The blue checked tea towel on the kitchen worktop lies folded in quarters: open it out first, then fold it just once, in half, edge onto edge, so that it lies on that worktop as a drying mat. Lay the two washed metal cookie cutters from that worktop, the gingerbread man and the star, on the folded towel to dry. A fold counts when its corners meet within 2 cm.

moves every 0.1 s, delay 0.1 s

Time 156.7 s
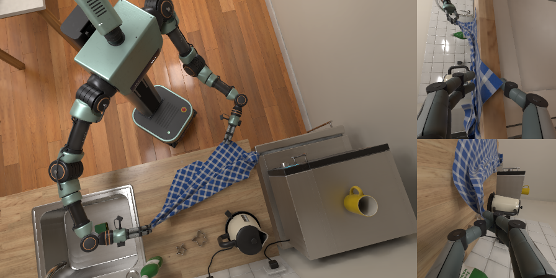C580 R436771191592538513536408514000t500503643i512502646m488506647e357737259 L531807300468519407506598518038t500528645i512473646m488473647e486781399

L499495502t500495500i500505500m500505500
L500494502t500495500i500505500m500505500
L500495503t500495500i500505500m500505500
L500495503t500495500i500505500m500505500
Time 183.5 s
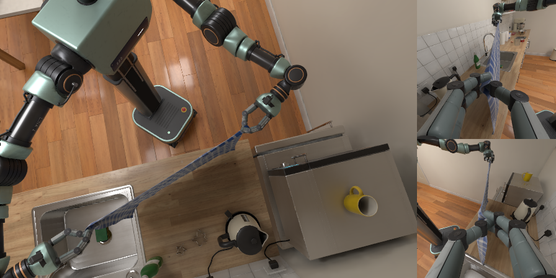C580 R408687206574544551561487422000t500505641i512503647m488505647e354663256 L537693292433532433435518574000t500502644i512500644m488498647e514678381

hold
hold
hold
hold
hold
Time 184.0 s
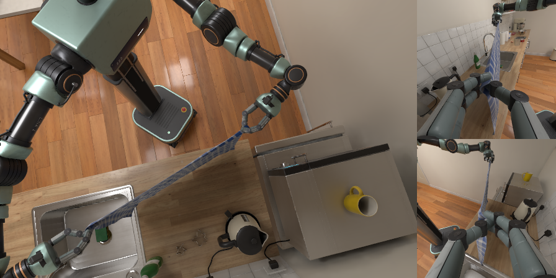C580 R408687206574544551561487422000t500505641i512503647m488505647e354663256 L537693292433532433435518574000t500502644i512500644m488498647e514678381

hold
hold
hold
hold
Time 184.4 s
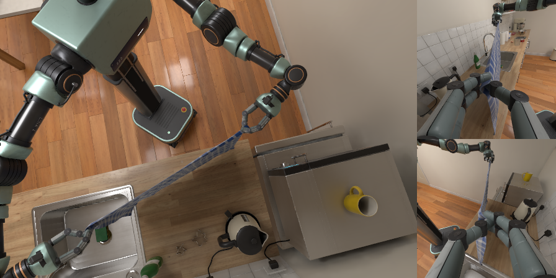C580 R408687206574544551561487422000t500505641i512503647m488505647e354663256 L537693292433532433435518574000t500502644i512500644m488498647e514678381

hold
R503508496499505499500 L504507494500495498500
R508518488498509498500 L509515485500490496500
R512523484497511498500 L511520480500487495500
R513523482497511498500 L512521480500486494500
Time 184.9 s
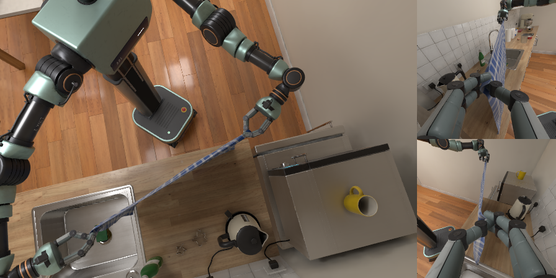C580 R411692202579543544554485417000t500505641i512503647m488505647e354666256 L540697288440534428430521568000t500502644i512500644m488498647e513678380

R513523483497510498500 L513521482500487494500
R514524483498510498500 L513523482500487494500
R513524484498510498500 L512522483500487494500
R513524484498510498500 L511523483500486494500
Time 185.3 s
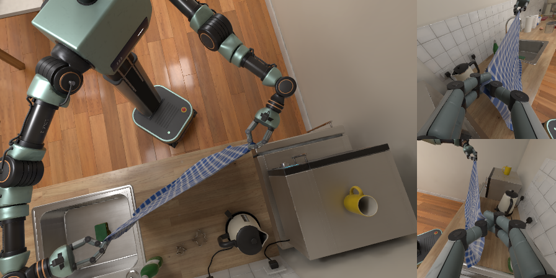C580 R417702193586542531541481411000t500505641i512503647m488505647e358676256 L546707278457538418420527554000t500503644i512500644m488498647e511682379

R512524483498510499500 L512523483500485494500
R513524483498510499500 L511523482499485493500
R513524483498510498500 L511523483499485493500
R512523483498510498500 L511523484499484493500
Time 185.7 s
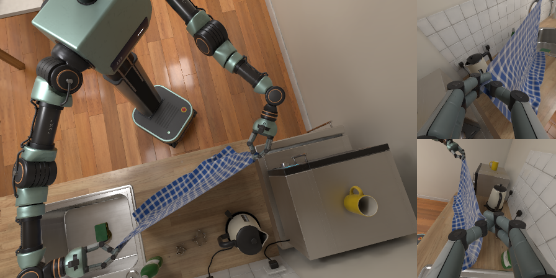C580 R423713185590541517528477407000t500505641i512503647m488505647e364684255 L552718270478541411414534537000t500503644i512501644m488498646e507687377

R511519486499509499500 L510519486499485493500
R509515489499508499500 L508516489499487494500i500521487e490502494
R504507495 L504507495499492496500e494498495
L500502501500496498500e499499498
